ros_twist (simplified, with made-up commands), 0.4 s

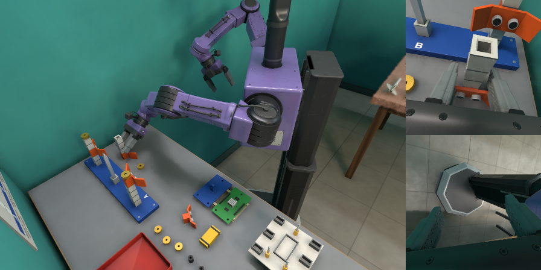R 255 -222 192, -49 -1 -87, -86 16 48, 94. L 642 141 60, 44 72 -54, 85 -52 0, 46. Base. Camera 86 804 758, 21 -74 -64, -97 -22 -6

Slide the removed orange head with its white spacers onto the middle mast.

right_twist: {linear: {x: 0.000, y: 0.000, z: 0.000}, angular: {x: 0.00, y: 0.00, z: 0.00}}
right_gripper: {position: 0.094}
left_twist: {linear: {x: 0.029, y: 0.049, z: -0.042}, angular: {x: 0.00, y: 0.00, z: 0.00}}
left_gripper: {position: 0.046}
cmd_vel: {linear: {x: 0.000, y: 0.000}, angular: {z: 0.000}}
